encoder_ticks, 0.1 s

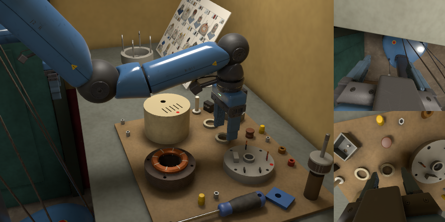R joints 2 29 76 0 -104 -6, 603 -231 901, 0 0 -100, 8 -100 0, 60. L joints -3 -47 140 0 -94 3, 161 211 866, 0 0 -100, 0 -100 0, 94. Torso joints 718. Base. Camera 252 -916 1406, 23 83 -51, 96 -27 -1
2067,2373,2910,2048,863,1974,60,2012,1516,3644,2048,983,2084,94,718,0,0,2048

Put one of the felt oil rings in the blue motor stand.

2065,2371,2904,2048,871,1976,60,2013,1517,3643,2048,984,2083,94,718,0,0,2048
